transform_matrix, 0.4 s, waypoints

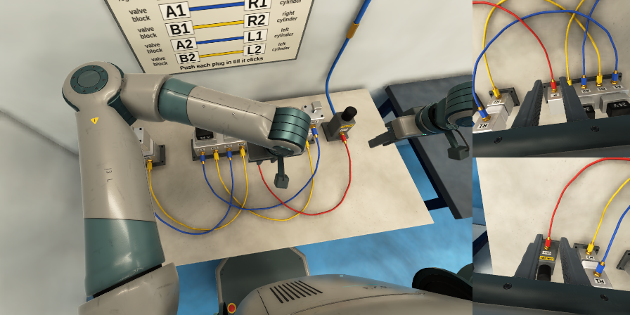R 443 -357 209, 19 1 -98, -1 100 0, 31. L 438 2 212, 20 0 -98, -1 100 0, 31. Base. Camera 207 116 797, 39 -4 -92, -14 -99 -1
right matrix: -0.981 -0.007 0.194 0.443 -0.007 1.000 0.005 -0.357 -0.194 0.004 -0.981 0.209; gripper: 0.031
left matrix: -0.980 -0.006 0.200 0.438 -0.006 1.000 0.001 0.002 -0.200 -0.001 -0.980 0.212; gripper: 0.031
base: 0.000 0.000 0.000

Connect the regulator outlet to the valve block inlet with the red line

done
